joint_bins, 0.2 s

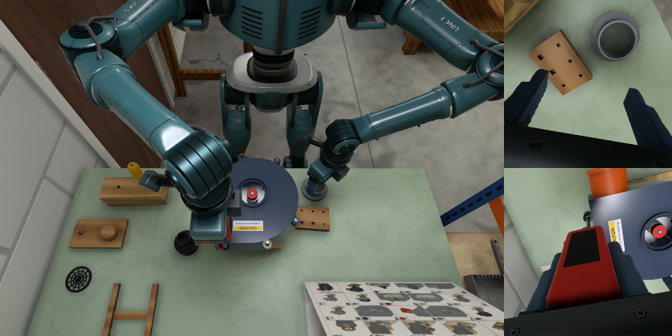R joints 100 20 -91 65 -82 96 -46, 569 -124 1144, -1 0 -100, -100 -1 1, 42. L joints 88 37 -115 115 -103 67 -59, 371 131 922, 0 0 -100, -64 77 0, 79. Torso joints 494. Base. Camera 736 -60 1635, -50 -1 -87, 0 100 -1

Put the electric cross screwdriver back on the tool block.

130 130 129 129 129 131 127 67 128 128 128 128 128 128 128 184 128 128 128 128
